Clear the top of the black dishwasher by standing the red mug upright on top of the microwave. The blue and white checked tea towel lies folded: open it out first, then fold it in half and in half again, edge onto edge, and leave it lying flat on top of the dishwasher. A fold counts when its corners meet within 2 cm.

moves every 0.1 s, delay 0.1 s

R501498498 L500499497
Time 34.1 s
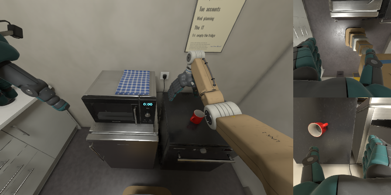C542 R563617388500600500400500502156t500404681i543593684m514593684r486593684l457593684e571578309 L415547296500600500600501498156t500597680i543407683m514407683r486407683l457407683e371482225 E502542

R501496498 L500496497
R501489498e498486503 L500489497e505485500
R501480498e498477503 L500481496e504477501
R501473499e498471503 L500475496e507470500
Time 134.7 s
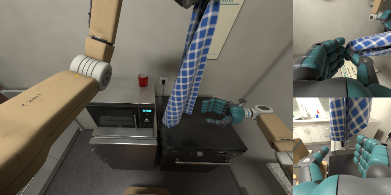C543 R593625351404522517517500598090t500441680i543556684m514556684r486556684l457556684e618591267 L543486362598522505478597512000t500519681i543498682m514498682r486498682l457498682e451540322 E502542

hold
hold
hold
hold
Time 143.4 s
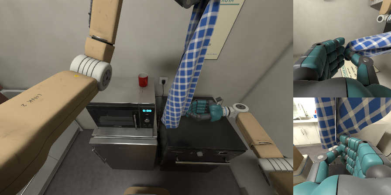C543 R568629357404522517517500598000t500489680i543503684m514503684r486503684l457503684e609602266 L543486362598522505478597512000t500519681i543498682m514498682r486498682l457498682e451540322 E502542

hold
hold
hold
hold
hold
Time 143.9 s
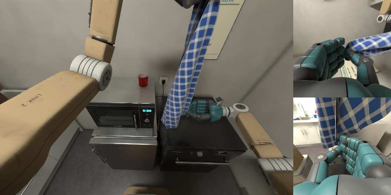C543 R568629357404522517517500598000t500489680i543503684m514503684r486503684l457503684e609602266 L543486362598522505478597512000t500519681i543498682m514498682r486498682l457498682e451540322 E502542

hold
hold
hold
hold
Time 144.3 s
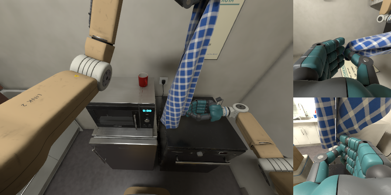C543 R568629357404522517517500598000t500489680i543503684m514503684r486503684l457503684e609602266 L543486362598522505478597512000t500519681i543498682m514498682r486498682l457498682e451540322 E502542

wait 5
R508499495t500521489
R518500492t500509494i500501498m500501498r500501498l500501498
R523501491501502501500t500486500i500522501m500519501r500519501l500522501
R521501490502505503500t500469501i500538501m500538502r500538502l500538501
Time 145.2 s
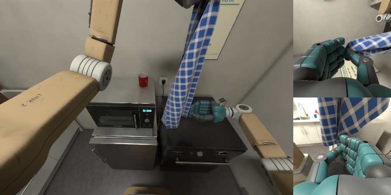C543 R573629356404522517518500598000t500490679i543505683m514505683r486505683l457505683e610600265 L544486362598522505478597512000t500519681i543498682m514498682r486498682l457498682e451540322 E502542

R516502490503509505500t500461501i500532500m500538500r500538500l500532500
R509501491503512507500m500525499r500525499
R505500492504514507500i500512498l500512498
R504500492504515508500
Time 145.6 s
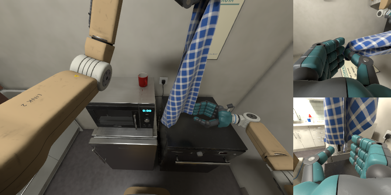C543 R580630353406513531532498595058t500457681i543542684m514542684r486542684l457542684e614602256 L543486362598522505478597512000t500519681i543498682m514498682r486498682l457498682e451540322 E502542

R504500492504515508500
R504500492504514508500t500498500
R504500493504514508500
R504501493504514509500
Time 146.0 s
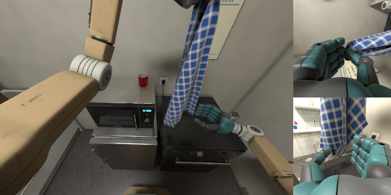C542 R582631351414501551551498586069t500451680i543546683m514546683r486546683l457546683e615606242 L543486362598522504478597512000t500519681i543498682m514498682r486498682l457498682e451540322 E502542

R504501493505514509500
R503500493504514508500
R501499495502509505500
hold
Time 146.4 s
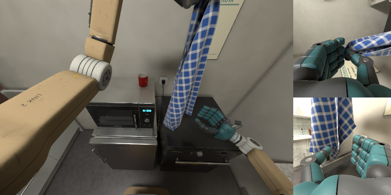C542 R585632349426488567567500574069t500451680i543546683m514546683r486546683l457546683e611610230 L543486362598522504478597512000t500519681i543498682m514498682r486498682l457498682e451540323 E502542

R499498499
hold
hold
hold
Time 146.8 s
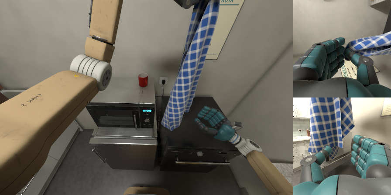C542 R585632349427487567568501573069t500451680i543546683m514546683r486546683l457546683e611611228 L543486362598522505478597512000t500519681i543498682m514498682r486498682l457498682e451540322 E502542

hold
hold
hold
hold
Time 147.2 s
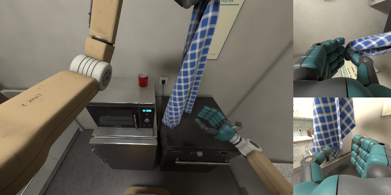C542 R585632349427487567568501574069t500451680i543546683m514546683r486546683l457546683e611611228 L543486362598522505478597512000t500519681i543498682m514498682r486498682l457498682e451540323 E502542

hold
hold
hold
hold
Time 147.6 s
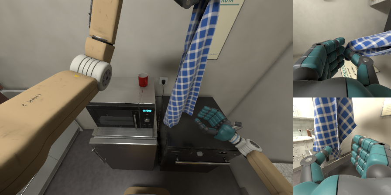C542 R585632349427487567568501574069t500451680i543546683m514546683r486546683l457546683e611611228 L543486362598522505478597512000t500519681i543498682m514498682r486498682l457498682e451540323 E502542

hold
hold
hold
hold
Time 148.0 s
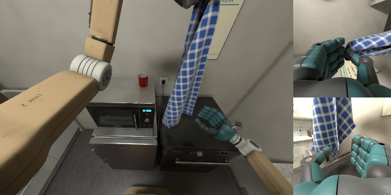C542 R585632349427487567568501574069t500451680i543546683m514546683r486546683l457546683e611611228 L543486362598522505478597512000t500519681i543498682m514498682r486498682l457498682e451540323 E502542

hold
hold
hold
hold
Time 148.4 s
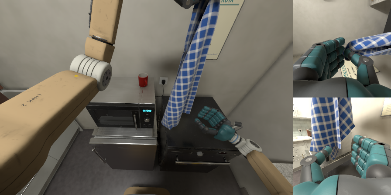C542 R585632349427487567568501574069t500451680i543546683m514546683r486546683l457546683e611611228 L543486362598522505478597512000t500519681i543498682m514498682r486498682l457498682e451540323 E502542

hold
hold
hold
hold
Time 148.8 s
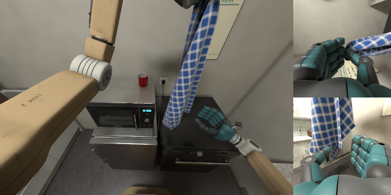C542 R585632349427487567568501574069t500451680i543546683m514546683r486546683l457546683e611611228 L543486362598522505478597512000t500519681i543498682m514498682r486498682l457498682e451540323 E502542

hold
hold
hold
hold
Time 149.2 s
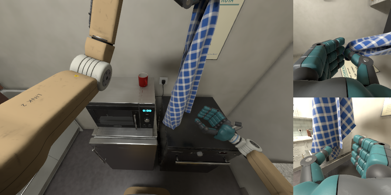C542 R585632349427487567568501574069t500451680i543546683m514546683r486546683l457546683e611611228 L543486362598522505478597512000t500519681i543498682m514498682r486498682l457498682e451540323 E502542

hold
hold
hold
hold
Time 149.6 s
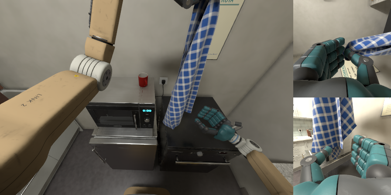C542 R585632349427487567568501574069t500451680i543546683m514546683r486546683l457546683e611611228 L543486362598522505478597512000t500519681i543498682m514498682r486498682l457498682e451540323 E502542

hold
hold
hold
hold
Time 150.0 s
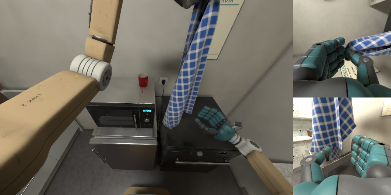C542 R585632349427487567568501574069t500451680i543546683m514546683r486546683l457546683e611611228 L543486362598522505478597512000t500519681i543498682m514498682r486498682l457498682e451540323 E502542

hold
hold
hold
hold
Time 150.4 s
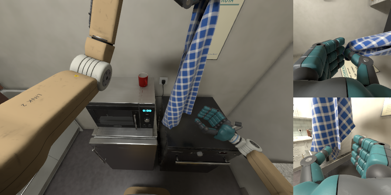C542 R585632349427487567568501574069t500451680i543546683m514546683r486546683l457546683e611611228 L543486362598522505478597512000t500519681i543498682m514498682r486498682l457498682e451540323 E502542

hold
hold
hold
hold
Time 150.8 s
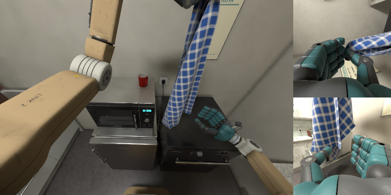C542 R585632349427487567568501574069t500451680i543546683m514546683r486546683l457546683e611611228 L543486362598522505478597512000t500519681i543498682m514498682r486498682l457498682e451540323 E502542

hold
hold
R498498499500500501500t500501500i500499500l500499500
R495499500497499506500t500506500i500494500m500494500r500494500l500494500
R491500501494497512500t500512500i500488500m500488500r500488500l500488500
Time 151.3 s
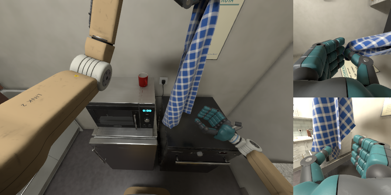C542 R585632349427487567568501574069t500451680i543546683m514546683r486546683l457546683e611611229 L543486362598522505478597512000t500519681i543498682m514498682r486498682l457498682e451540323 E502542

R489500502492496515500t500506500i500498500m500498500r500498500l500498500
R488500503491496515500t500501500i500499500m500499500r500499500l500499500
R489500502492497515500t500504500i500496500m500496500r500496500l500496500
R489500502492497515500t500506499i500496500m500496500r500496500l500496500
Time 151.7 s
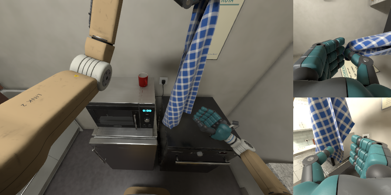C542 R581632350427480566562523575057t500458680i543540684m514540684r486540684l457540684e607614232 L543486362598522505478597512000t500519681i543498682m514498682r486498682l457498682e451540322 E502542

R487498504493497512500t500515497i500494499m500494499r500494499l500494499
R485497506495498509500t500503500i500497500m500497500r500497500l500497500
R485497507t500505499i500496499m500496499r500496499l500496499
R486497507t500497501i500499500m500499500r500499500l500499500
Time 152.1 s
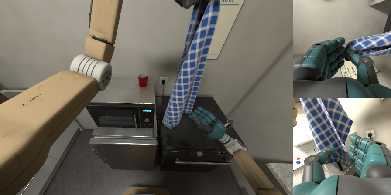C542 R576633352429473565553541574043t500466679i543535683m514535683r486535683l457535683e602616235 L543486362598522505478597512000t500519681i543498682m514498682r486498682l457498682e451540323 E502542

R486495507500500500500
R486495507
R486496507
R487496507
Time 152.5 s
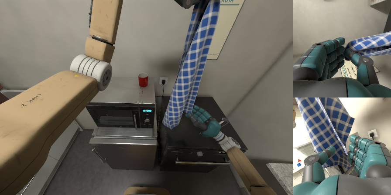C542 R571632356429472565552542574044t500464680i543534683m514534683r486534683l457534683e598618237 L544486362598522505478597512000t500519681i543498682m514498682r486498682l457498682e451540322 E502542

R492497504
Ri500501500m500501500r500501500l500501500
R499498498
hold
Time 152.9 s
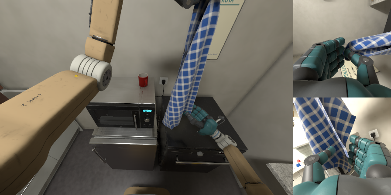C542 R568631358429473565552542574045t500463680i543534683m514534683r486534683l457534683e597619238 L544486362598522505478597512000t500519681i543498682m514498682r486498682l457498682e452540322 E502542

hold
hold
hold
hold
R499498499
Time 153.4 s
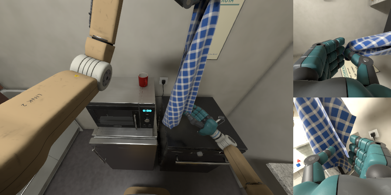C542 R567631358429473565552542574045t500463680i543534683m514534683r486534683l457534683e597619238 L544486362598522505478597512000t500519681i543498682m514498682r486498682l457498682e451540322 E502542

hold
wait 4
R500499500t500503500i500496500m500496500r500496500l500496500
R501500502t500504499i500499500m500499500r500499500l500499500
R501500503t500501500i500499500m500499500r500499500l500499500
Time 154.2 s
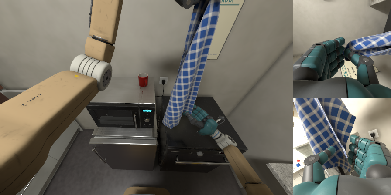C542 R568632358429473565552542574043t500464680i543533683m514533683r486533683l457533683e597619239 L544486362598522505478597512000t500519681i543498682m514498682r486498682l457498682e451540322 E502542

R501500502t500504500i500496500m500496500r500496500l500496500
hold
hold
R499497499t500504499i500499500m500499500r500499500l500499500
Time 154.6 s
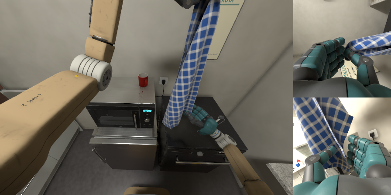C542 R569632359429473565552542574036t500467680i543529683m514529683r486529683l457529683e597618241 L544486362598522505478597512000t500519681i543498682m514498682r486498682l457498682e451540322 E502542

R499498499t500509498i500497500m500497500r500497500l500497500
Rt500503500i500496500m500496500r500496500l500496500
Rt500503501
Rt500502501i500496500m500496500r500496500l500496500
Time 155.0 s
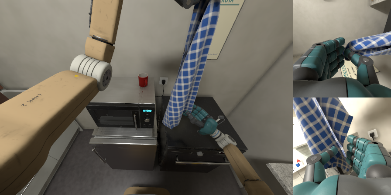C542 R569632360429473565552542574028t500472679i543526683m514526683r486526683l457526683e597618241 L544486362598522505478597512000t500519681i543498682m514498682r486498682l457498682e451540322 E502542

Ri500496500m500496500r500496500l500496500
Rt500504501
Ri500496501m500496501r500496501l500496501
Rt500504500i500496500m500496500r500496500l500496500
Rt500505500i500496500m500496500r500496500l500496500
Rt500505500i500495500m500495500r500495500l500495500
Rt500505500i500495500m500495500r500495500l500495500
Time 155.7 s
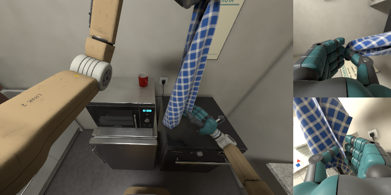C542 R569632360429473565552542574016t500477680i543519683m514519683r486519683l457519683e597618241 L544486362598522505478597512000t500519681i543498682m514498682r486498682l457498682e451540322 E502542

Rt500505500i500496500m500496500r500496500l500496500
Rt500505500i500495500m500495500r500495500l500495500
Rt500505500i500495500m500495500r500495500l500495500
Rt500505500i500495500m500495500r500495500l500495500
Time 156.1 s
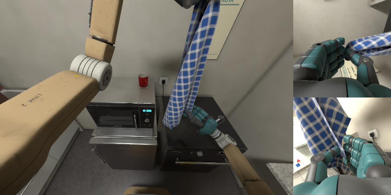C542 R569632360429473565552542574006t500482680i543514683m514514683r486514683l457514683e597618241 L544486362598522505478597512000t500519681i543498682m514498682r486498682l457498682e451540322 E502542

Rt500505500i500495500m500495500r500495500l500495500
Rt500505500i500495500m500495500r500495500l500495500
Rt500505500i500495500m500495500r500495500l500495500
Rt500502499i500499500m500499500r500499500l500499500
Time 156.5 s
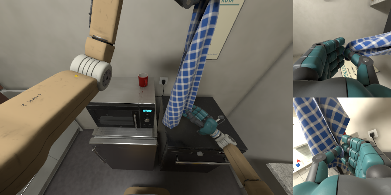C542 R569632360429473565552542574000t500486681i543508684m514508684r486508684l457508684e597618241 L544486362598522505478597512000t500519681i543498682m514498682r486498682l457498682e451540322 E502542

Rt500512495i500495498m500495498r500495498l500495498
Rt500520490i500491496m500491496r500491496l500491496
Rt500524488i500489495m500489495r500489495l500489495
hold
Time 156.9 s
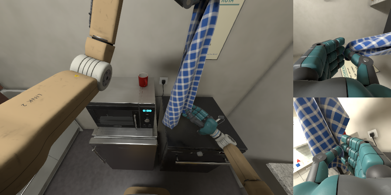C542 R569632360429473565552542574000t500486681i543507684m514507684r486507684l457507684e597618241 L544486362598522505478597512000t500519681i543498682m514498682r486498682l457498682e451540322 E502542

hold
hold
hold
R499498499
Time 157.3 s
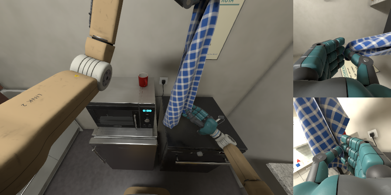C542 R569632360429473565552542574000t500486681i543507684m514507684r486507684l457507684e597618241 L544486362598522505478597512000t500519681i543498682m514498682r486498682l457498682e451540322 E502542

hold
R499498499
hold
hold
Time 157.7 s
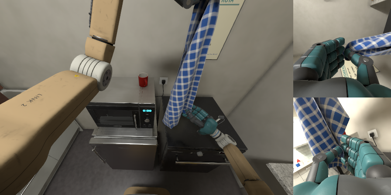C542 R569632360429473565552542574000t500486681i543507684m514507684r486507684l457507684e597618241 L544486362598522505478597512000t500519681i543498682m514498682r486498682l457498682e451540322 E502542

hold
hold
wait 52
E490500
E465499
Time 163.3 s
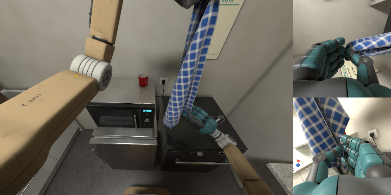C542 R569632360429473565552542574000t500486681i543507684m514507684r486507684l457507684e597618241 L544486362598522505478597512000t500519681i543498682m514498682r486498682l457498682e451540322 E502542

E432499
E404498
E393498
E403498
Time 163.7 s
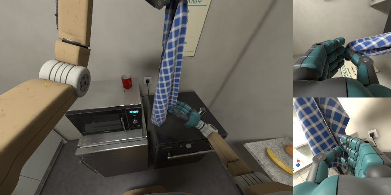C542 R538632372416473548534542584000t500486681i543507684m514507684r486507684l457507684e591618263 L513486369594522526476597506000t500519681i543498682m514498682r486498682l457498682e432540310 E489542

E432499
hold
hold
hold
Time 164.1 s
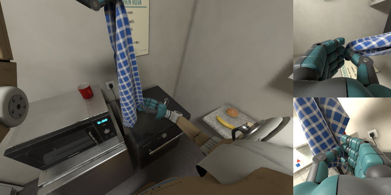C542 R487633377405473517504542591000t500486681i543507684m514507684r486507684l457507684e574618292 L465486365580522556475597498000t500519681i543498682m514498682r486498682l457498682e408541283 E469541

hold
hold
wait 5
R509497507506503496500 L496509500499498500500
R518496515511506492500 L493519503498497500500
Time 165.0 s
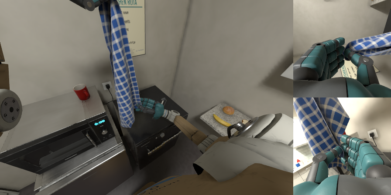C542 R485633377405473515503542591000t500486681i543507684m514507684r486507684l457507684e573618293 L462486365579522558475597498000t500519681i543498682m514498682r486498682l457498682e407541281 E468541

R522494519513507490500 L491524505498496499500
R522493520513508489500 L491523505499496499500
R522492519513508489500 L491523505498496500500
R521490519513508490500 L491523504498496500500
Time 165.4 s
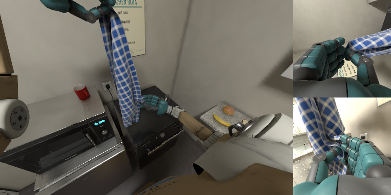C542 R493631385404482521516524596000t500486681i543507684m514507684r486507684l457507684e581614296 L459496368576523561476597494000t500519681i543498682m514498682r486498682l457498682e407549280 E468541

R520489519513507491500 L491522504498496500500
R520489520513507490500 L490522505498496499500
R520488521513508490500 L490521506498495499500
R520487521513508490500 L491521506498495500500
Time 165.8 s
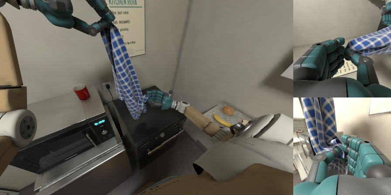C542 R502628395404492528528502596000t500486681i543507684m514507684r486507684l457507684e589609299 L455506371572524565477597489000t500519681i543498682m514498682r486498682l457498682e408557279 E468541

R520487520513508490500 L492519505498496500500
R520487520513508491500 L491519505498496500500
R519487521513508491500 L491519505498496499500
R519486521513507490500 L490519506498495499500
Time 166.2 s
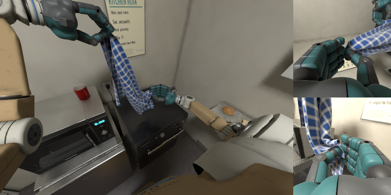C542 R510624405408499538538479590000t500486681i543507684m514507684r486507684l457507684e595603301 L451516374568526569478596485000t500519681i543498682m514498682r486498682l457498682e409563277 E468541

R519484522512507490500 L490518507498496499500
R520483522511507490500 L490517506498496500500
R520480523510506489500 L491517506498496500500
R521477524509506489500 L491517506498496499500
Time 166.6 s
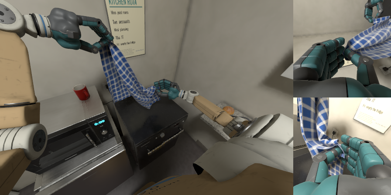C542 R519618415412505548541457581000t500486681i543507684m514507684r486507684l457507684e600597304 L447524378564527572481596481000t500519681i543498682m514498682r486498682l457498682e410568275 E468541

R521475525510507489500 L491517506499496499500
R520474525510507489500 L490516507499496500500
R519471525510506489500 L490516507498496499500
R519470525510506489500 L490515506498496499500
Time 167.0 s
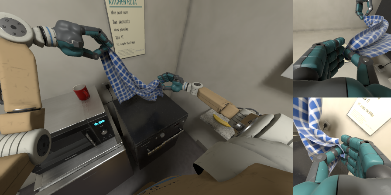C542 R528609427418512556539440570000t500487681i543507684m514507684r486507684l457507684e604588309 L443533382560529575483596477000t500519681i543498682m514498682r486498682l457498682e411573274 E468541

R519471525510507489500 L490516506498495499500
R518470525510507489500 L491516507499495500500
R517470524509506489500 L491515507499496500500
R516470524510506489500 L491514507498496499500
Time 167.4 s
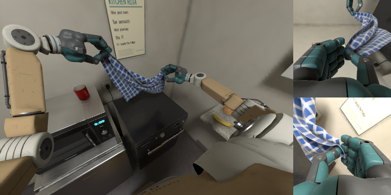C542 R536598439426516565534425557000t500487681i543507684m514507684r486507684l457507684e606580314 L439540386555530578485595473000t500519681i543498682m514498682r486498682l457498682e412576273 E468541

R514472523510507489500 L490514507498496499500
R511474521510507489500 L490515507498496499500
R510474520508506489500 L490515507498496499500
R509475520506506490500 L490513507499496499500
